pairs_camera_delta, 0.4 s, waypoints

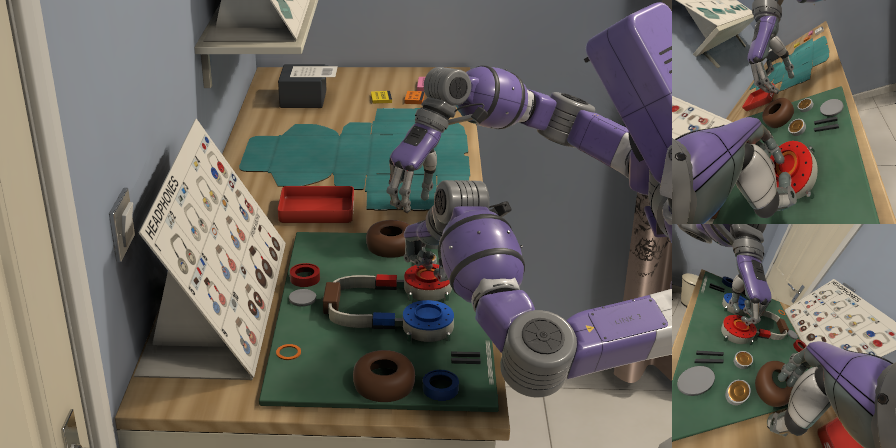R 148 -48 1936, 0 89 46, -69 33 -64, 48, tips 15 16 124, 24 78 125, 6 79 125, -10 40 66. L 166 88 1767, 3 87 49, 46 42 -78, 6, tips 17 -32 107, 18 -62 108, 6 -43 74, -10 -40 66. Base. Camera 988, -3 -87 -48

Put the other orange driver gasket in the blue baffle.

R: position x=+8 y=+36 z=-48 rotation rx=+0.2 ry=+2.7 rz=+1.5 grip=+4 thumb thumb_x=+0 thumb_y=-2 thumb_z=+0 index index_x=+0 index_y=+2 index_z=+0 middle middle_x=+0 middle_y=+2 middle_z=+0 ring ring_x=+0 ring_y=+0 ring_z=+0 | L: position x=-121 y=+35 z=-86 rotation rx=-0.3 ry=-9.7 rz=-5.3 grip=+1 thumb thumb_x=+0 thumb_y=+1 thumb_z=+0 index index_x=+0 index_y=+0 index_z=+0 middle middle_x=+0 middle_y=+0 middle_z=+0 ring ring_x=+0 ring_y=+0 ring_z=+0 | base forward=+0 left=+0 turn_left=+0.0
